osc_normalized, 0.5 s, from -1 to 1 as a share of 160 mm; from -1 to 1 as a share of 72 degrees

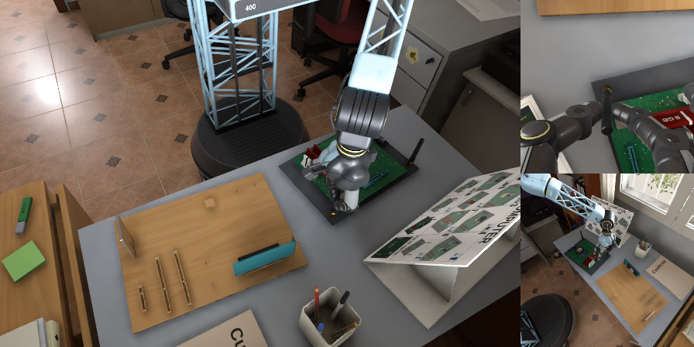R 804 -134 835, 0 0 -100, -99 17 0, 7, tips 0 -17 175, 30 96 176, 0 13 178, -30 96 176. Camera 1147 -508 1552, -55 27 -79, 45 89 -1

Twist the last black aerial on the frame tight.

[0.000, 0.003, -0.001, 0.000, 0.000, -0.019, 0.86, 0.000, -0.057, 0.017, 0.000, 0.000, 0.000, 0.000, 0.097, 0.038, 0.000, 0.000, 0.000]
